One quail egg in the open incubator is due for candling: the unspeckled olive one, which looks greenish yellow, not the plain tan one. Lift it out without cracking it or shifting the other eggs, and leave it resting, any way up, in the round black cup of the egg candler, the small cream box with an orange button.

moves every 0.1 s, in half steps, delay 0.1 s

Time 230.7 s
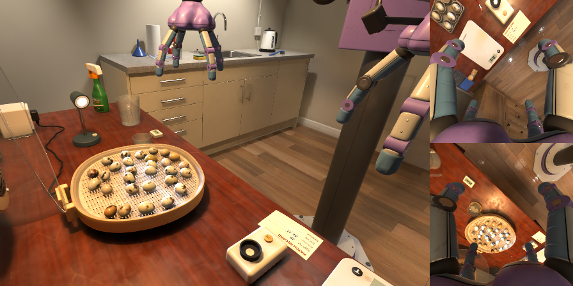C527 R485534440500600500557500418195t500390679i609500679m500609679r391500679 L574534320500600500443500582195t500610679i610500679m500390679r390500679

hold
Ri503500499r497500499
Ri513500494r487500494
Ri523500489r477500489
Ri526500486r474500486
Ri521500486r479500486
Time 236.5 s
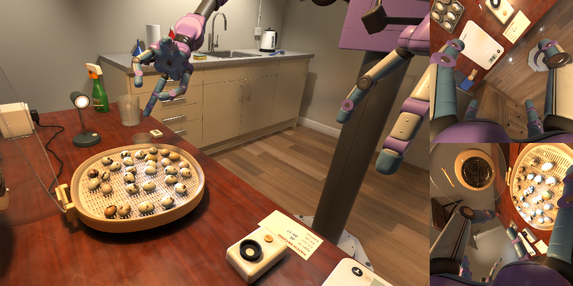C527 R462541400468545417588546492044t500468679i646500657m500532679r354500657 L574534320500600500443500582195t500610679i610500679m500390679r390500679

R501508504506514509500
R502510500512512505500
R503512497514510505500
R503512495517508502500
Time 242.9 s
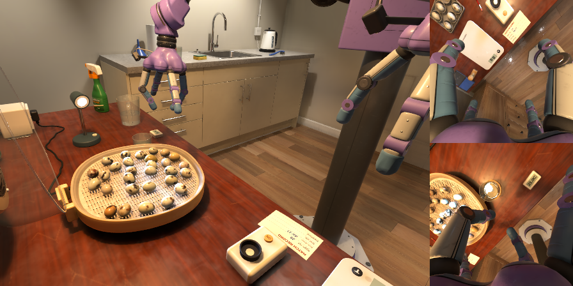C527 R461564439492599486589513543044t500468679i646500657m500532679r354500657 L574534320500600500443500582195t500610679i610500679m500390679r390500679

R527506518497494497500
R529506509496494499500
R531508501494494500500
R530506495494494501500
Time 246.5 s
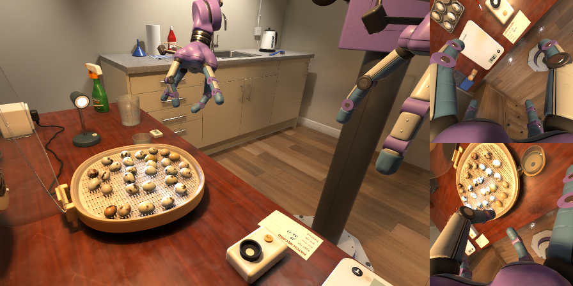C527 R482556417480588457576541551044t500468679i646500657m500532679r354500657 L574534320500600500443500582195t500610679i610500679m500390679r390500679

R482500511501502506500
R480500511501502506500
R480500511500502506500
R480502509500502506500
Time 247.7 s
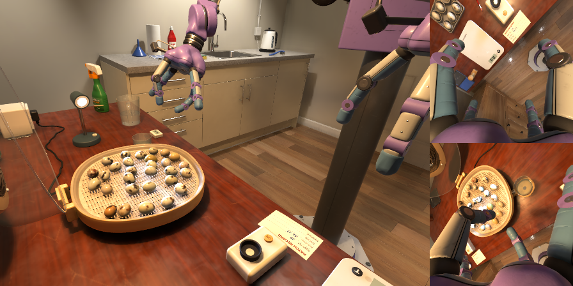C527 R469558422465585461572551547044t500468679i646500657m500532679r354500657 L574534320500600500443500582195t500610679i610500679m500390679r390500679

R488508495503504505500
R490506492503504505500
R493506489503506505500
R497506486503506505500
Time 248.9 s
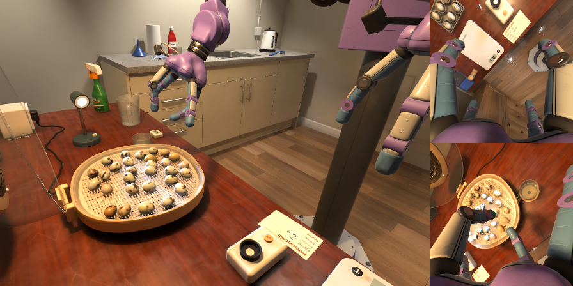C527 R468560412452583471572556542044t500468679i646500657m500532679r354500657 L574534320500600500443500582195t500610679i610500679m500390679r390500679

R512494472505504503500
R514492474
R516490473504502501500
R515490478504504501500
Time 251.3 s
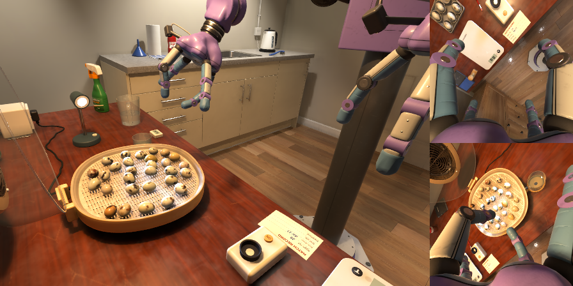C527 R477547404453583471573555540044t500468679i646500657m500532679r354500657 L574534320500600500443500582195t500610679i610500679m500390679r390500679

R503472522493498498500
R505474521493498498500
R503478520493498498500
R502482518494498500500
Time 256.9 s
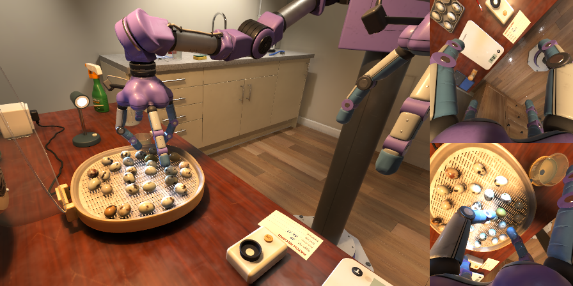C527 R460576393500600500589500545043t500469679i646500658m500532679r354500658 L574534320500600500443500582195t500610679i610500679m500390679r390500679

R496512499501498496500t500502499i498500502m500496499r502500502
R496516499501496496500i496500504r504500504
R496518499503496495500t500499500i502500499m500501500r498500499
R495518497503496495500t500501500i499500500m500498499r501500500
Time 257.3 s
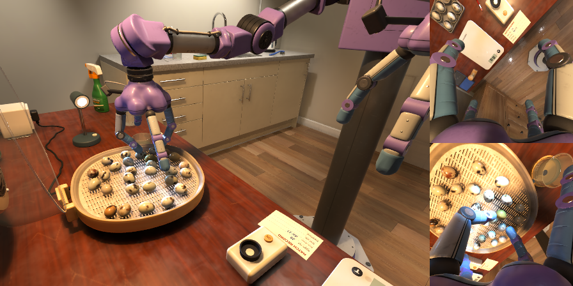C527 R459578392503600501589497546038t500471678i643500660m500528678r357500660 L574534320500600500443500582195t500610679i610500679m500390679r390500679

R497516497503496495500i499500501r501500501
R498514500i495500504r505500504
R500512500501498498500i492500506r508500506
R502512501t500498501i504500496m500503502r496500496
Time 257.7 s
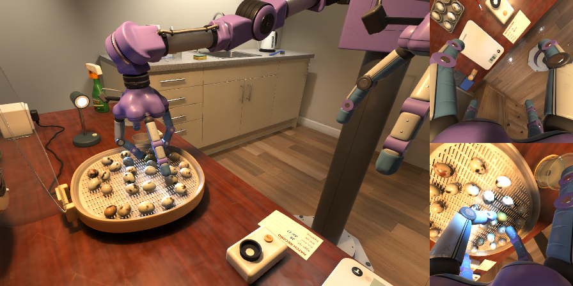C527 R459582392506600503587493548035t500472678i642500661m500527677r358500661 L574534320500600500443500582195t500610679i610500679m500390679r390500679

R502508500m500503502
R502508500
hold
R500502500
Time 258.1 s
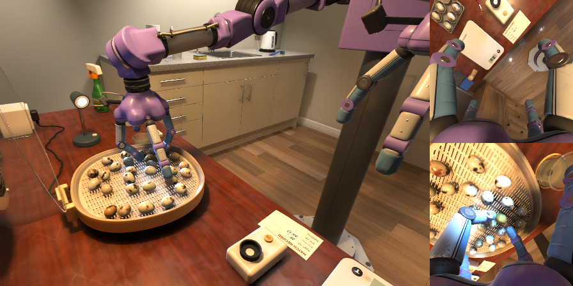C527 R460584392507600504587492549039t500470679i645500658m500529679r355500658 L574534320500600500443500582195t500610679i610500679m500390679r390500679

R500502500500498500500
hold
hold
hold
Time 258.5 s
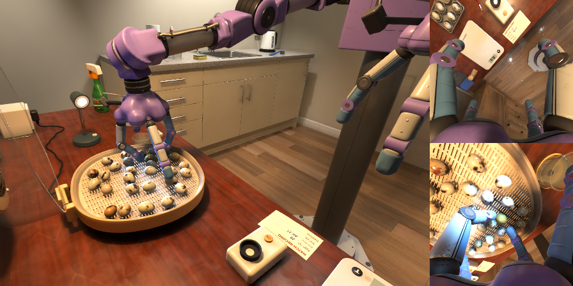C527 R460584392507600504586492550040t500470679i645500658m500530679r355500658 L574534320500600500443500582195t500610679i610500679m500390679r390500679

hold
R498500500
R498500499500502502500
R498502499499502502500
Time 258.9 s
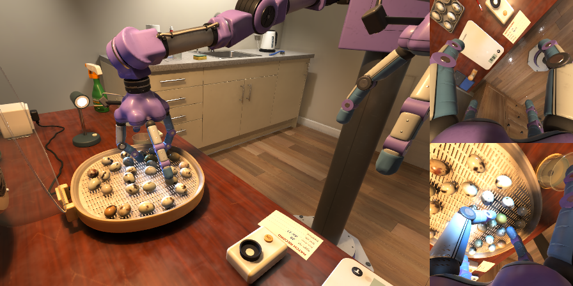C527 R460584392507600504587492550040t500470679i645500658m500530679r355500658 L574534320500600500443500582195t500610679i610500679m500390679r390500679

R500506500497500505500
R501508504
R505510503
R502510500
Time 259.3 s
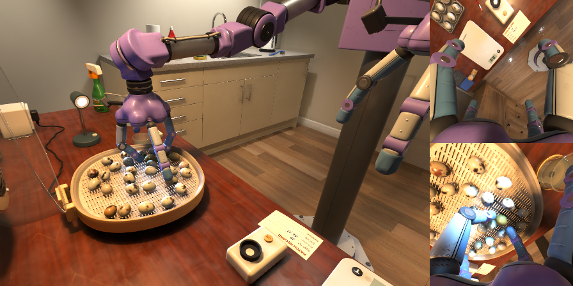C527 R459585392504600503587495549040t500470679i645500658m500530679r355500658 L574534320500600500443500582195t500610679i610500679m500390679r390500679

R502512501500500500500
R500508500
R500506500
hold
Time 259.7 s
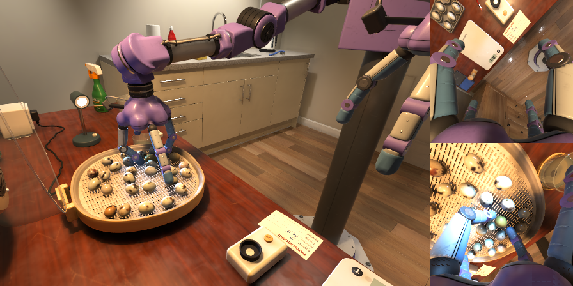C527 R460587393504600503587495549040t500470679i645500658m500530679r355500658 L574534320500600500443500582195t500610679i610500679m500390679r390500679

hold
hold
R500504500
R498506500
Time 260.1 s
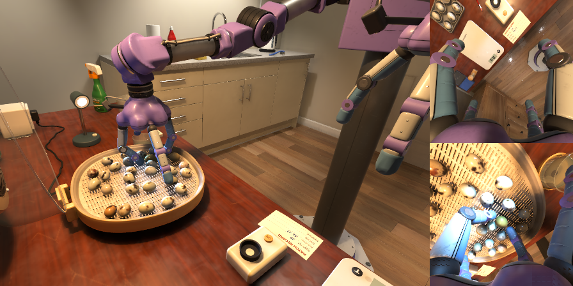C527 R460587392504600503587495549040t500470679i645500658m500530679r355500658 L574534320500600500443500582195t500610679i610500679m500390679r390500679

hold
R500500500
hold
hold
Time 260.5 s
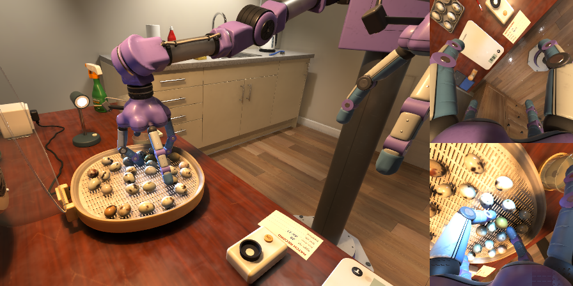C527 R460588392504600503587495549040t500470679i645500658m500530679r355500658 L574534320500600500443500582195t500610679i610500679m500390679r390500679

Rt500505500m500495500
hold
Rt500505500m500495500
hold
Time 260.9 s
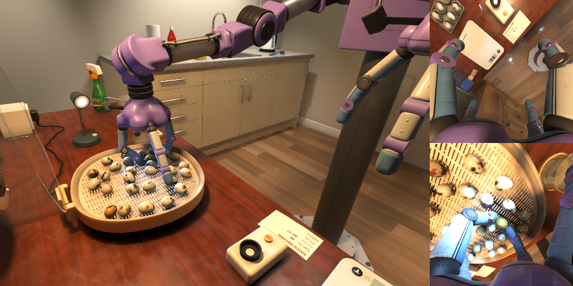C527 R460588393504600503587495549033t500474679i645500658m500526679r355500658 L574534320500600500443500582195t500610679i610500679m500390679r390500679

Rt500503498i498500502m500495497r502500502
Ri495500504r505500504
Rt500504498i494500505m500493497r506500505
Ri493500505m500494498r507500505
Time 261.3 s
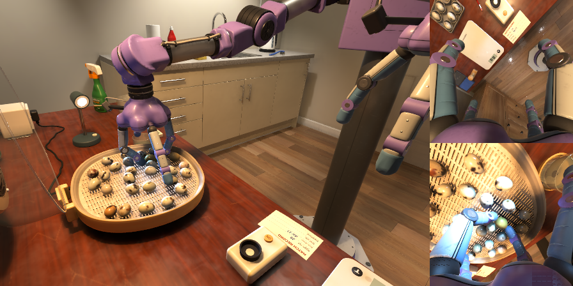C527 R460588393504600503587495549031t500475679i644500659m500525679r356500659 L574534320500600500443500582195t500610679i610500679m500390679r390500679

Ri494500504r506500504
Ri495500504r505500504
hold
Ri497500503r503500503
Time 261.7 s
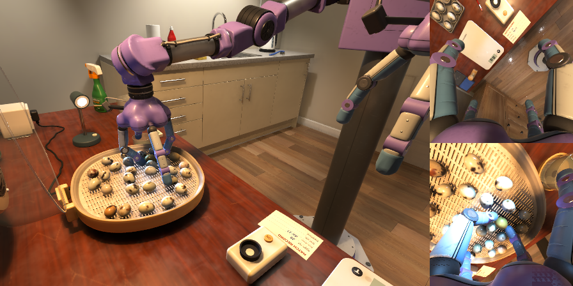C527 R460588393504600503587495549031t500475679i636500665m500525679r364500665 L574534320500600500443500582195t500610679i610500679m500390679r390500679

Ri496500503r504500503
hold
hold
R500498500
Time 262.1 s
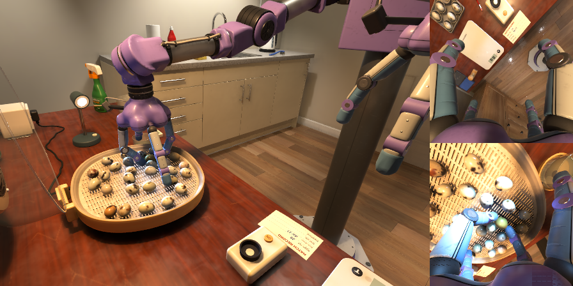C527 R460588393504600503587495549031t500475679i632500668m500525679r368500668 L574534320500600500443500582195t500610679i610500679m500390679r390500679

R500496500
R498494500
R498492500
R500490502
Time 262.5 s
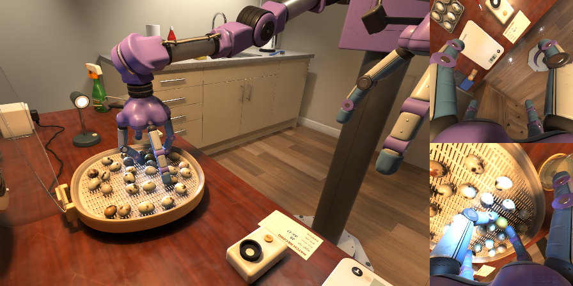C527 R459587393504600503587495549031t500475679i632500668m500525679r368500668 L574534320500600500443500582195t500610679i610500679m500390679r390500679

R500490502
R500490502
R500488500
R500488500
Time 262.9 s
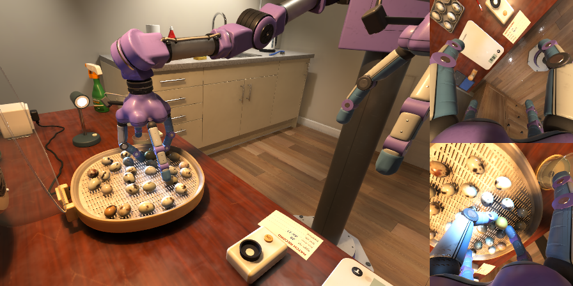C527 R460585393504600503587495549031t500475679i632500668m500525679r368500668 L574534320500600500443500582195t500610679i610500679m500390679r390500679

R500490500
hold
hold
hold
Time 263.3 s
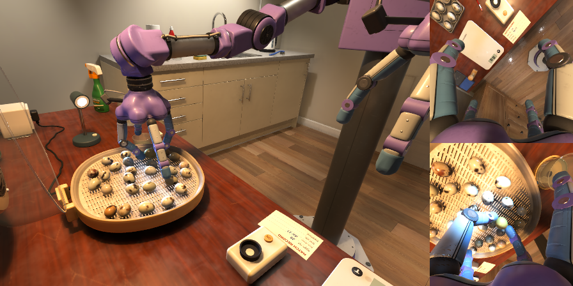C527 R460583393504600503587495549031t500475679i632500668m500525679r368500668 L574534320500600500443500582195t500610679i610500679m500390679r390500679

R500498500
R500496500
R500496500
R500494502
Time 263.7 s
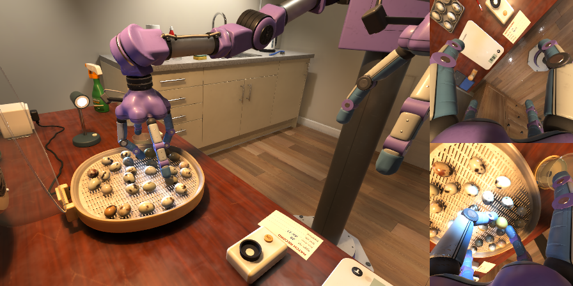C527 R460583393504600502587495549031t500475679i632500668m500525679r368500668 L574534320500600500443500582195t500610679i610500679m500390679r390500679

R502490500
R501488498
R505486495498502500500
R507484494
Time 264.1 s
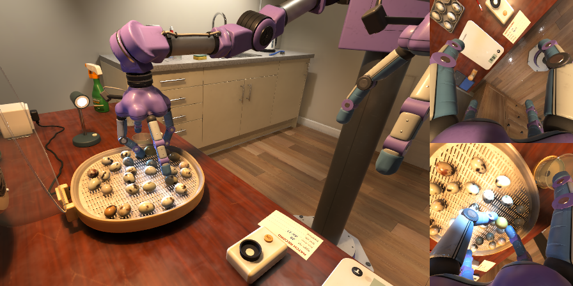C527 R460581392504600502587495549031t500475679i632500668m500525679r368500668 L574534320500600500443500582195t500610679i610500679m500390679r390500679

R508482492498502500500
R511482487498504499500
R514482482498504499500
R518480479498506499500
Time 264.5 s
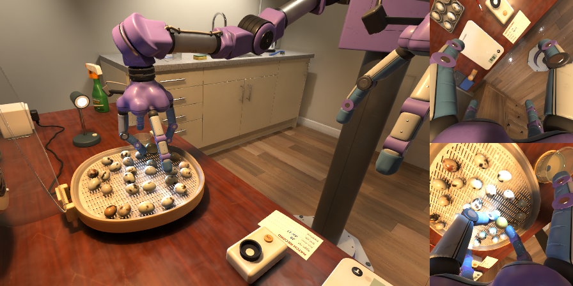C527 R462578391504600501588496547031t500475679i632500668m500525679r368500668 L574534320500600500443500582195t500610679i610500679m500390679r390500679

R524480473496506499500
R528482470496508499500
R533484467496508499500
R534484463496510499500
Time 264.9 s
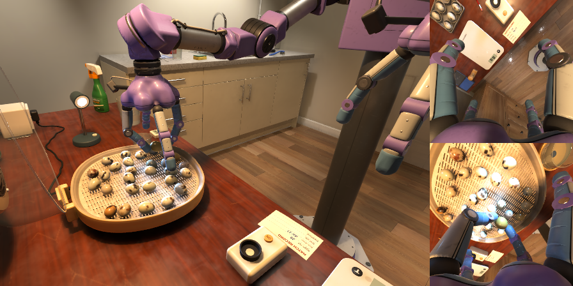C527 R467573384504600497591497542031t500475679i632500668m500525679r368500668 L574534320500600500443500582195t500610679i610500679m500390679r390500679

R535486460493510498500
R537486460493510498500
R541490457493512498500
R542490454494512500500
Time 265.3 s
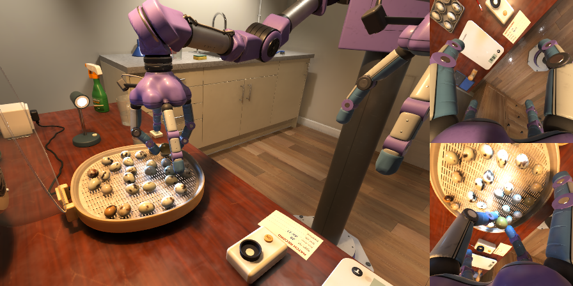C527 R474570377505600493593498537031t500475679i632500668m500525679r368500668 L574534320500600500443500582195t500610679i610500679m500390679r390500679

R544494452494512500500
R546494452494512500500
R547498449491512498500
R547498449491512498500
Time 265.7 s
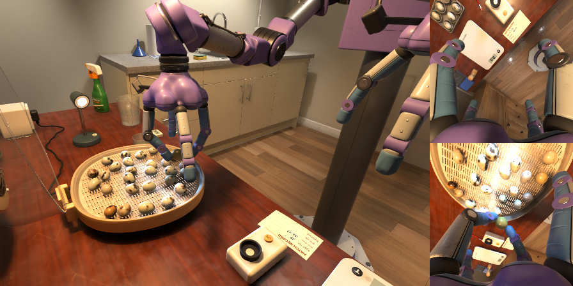C527 R485568365504599487596500527031t500475679i632500668m500525679r368500668 L574534320500600500443500582195t500610679i610500679m500390679r390500679

R547502449493510498500
R547500449494510500500
R549502447492512500500
R547506449492512500500
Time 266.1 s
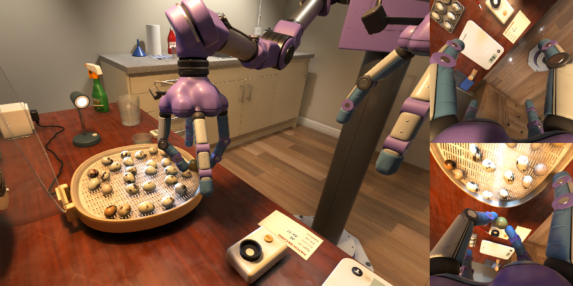C527 R495569354503598482598500518031t500475679i632500668m500525679r368500668 L574534320500600500443500582195t500610679i610500679m500390679r390500679

R545508450494510500500
R545510450494510500500
R543512450494510500500
R540514455494508500500
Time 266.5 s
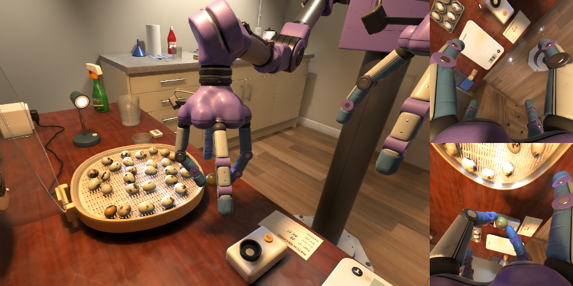C527 R503570345502597478599500511031t500475679i632500668m500525679r368500668 L574534320500600500443500582195t500610679i610500679m500390679r390500679

R538514455494508500500
R539516457496506501500
R537520460496506501500
R533522465
